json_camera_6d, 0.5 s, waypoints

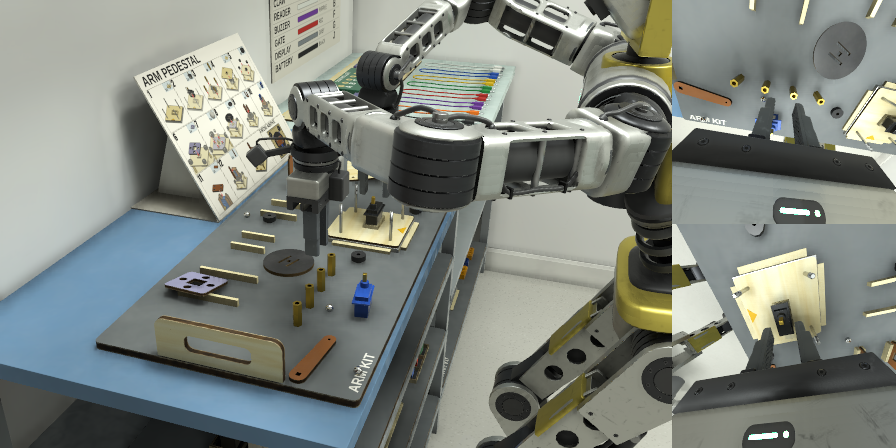R 69 -64 1253, -1 90 44, -95 -14 28, 31. L -28 27 1041, 0 90 44, 32 -42 85, 26. Base. Camera 588, 1 -90 -44
{"right": {"position": [0.069, -0.064, 1.253], "rotation": [-0.316, 0.416, -0.853, -0.949, -0.145, 0.280], "gripper": 0.031}, "left": {"position": [-0.028, 0.027, 1.041], "rotation": [-0.947, -0.145, 0.287, 0.321, -0.415, 0.851], "gripper": 0.026}, "base": [0.000, 0.000, 0.000]}

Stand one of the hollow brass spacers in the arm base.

{"right": {"position": [0.072, -0.116, 1.338], "rotation": [-0.220, 0.433, -0.874, -0.975, -0.069, 0.212], "gripper": 0.035}, "left": {"position": [-0.009, 0.022, 1.104], "rotation": [-0.947, -0.145, 0.287, 0.321, -0.415, 0.851], "gripper": 0.026}, "base": [0.000, 0.000, 0.000]}
